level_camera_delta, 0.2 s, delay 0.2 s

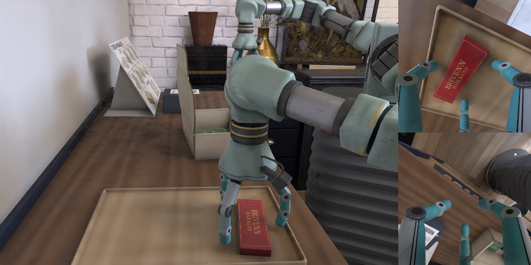R 172 214 1288, 0 100 0, 18 0 -98, 59, tips 0 -37 146, 33 19 147, -32 19 146. L 84 340 505, 1 100 0, -57 0 -82, 110, tips 0 65 147, 54 -31 147, -54 -31 147. Base. Camera 370, 0 34 94, 100 -1 0

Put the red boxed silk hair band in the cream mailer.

R500500500500500500500t500500500i500500500m500500500 L500507500500500500483t500493500i493504500m507504500 B500500500
